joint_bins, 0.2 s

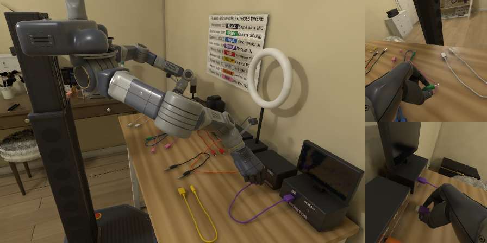R joints 50 78 -115 80 -143 74 -34, 570 -381 46, 38 3 -92, 7 -100 0, 6, tips 16 32 124, 16 60 125, 7 45 63, -10 42 56, -22 42 51. L joints 45 81 -112 62 120 -97 -108, 397 292 68, -26 22 -94, 64 77 0, 0, tips 16 -36 124, 16 -58 125, 6 -45 62, -10 -42 56, -22 -42 51. Torso joints 578. Base. Camera 131 -900 567, 27 87 -43, 96 -29 0

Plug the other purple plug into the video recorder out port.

125 128 129 124 130 129 128 0 128 128 128 128 128 128 128 128 128 128 128 128 128 128 128 128 128 128 128 128 128 128 0 128 128 128 128 128 128 128 128 128 128 128 128 128 128 128 128 128 128 128
